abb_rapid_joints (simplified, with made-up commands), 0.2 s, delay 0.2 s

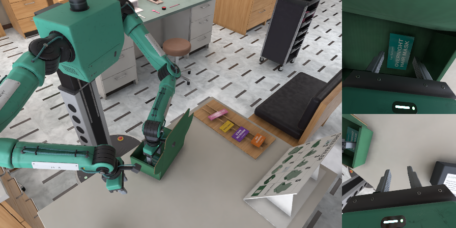R joints 59 75 -75 108 83 -68 -2, 514 -417 173, 9 17 -98, 56 -83 -9, 40. L joints 52 -5 -84 71 51 -86 74, 493 -163 30, 0 0 -100, -2 -100 0, 71. Torso joints 770. Base. Camera 894 -756 1014, -33 64 -69, 88 47 1
T_ROB_R: MoveAbsJ [59.0,74.8,-75.4,107.6,83.3,-68.0,-2.1], v10, fine, tool0;
T_ROB_R: g_MoveTo 40.4;
T_ROB_L: MoveAbsJ [51.8,-5.5,-84.0,70.9,50.6,-86.0,74.4], v10, fine, tool0;
T_ROB_L: g_MoveTo 70.9;
Set_torso [769.6];
Set_base [0.0,0.0,0.0];

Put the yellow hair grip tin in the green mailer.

T_ROB_L: MoveAbsJ [56.2,-2.2,-81.4,80.9,54.6,-93.1,74.8], v200, fine, tool0;
Set_base [0.1,0.1,0.0];
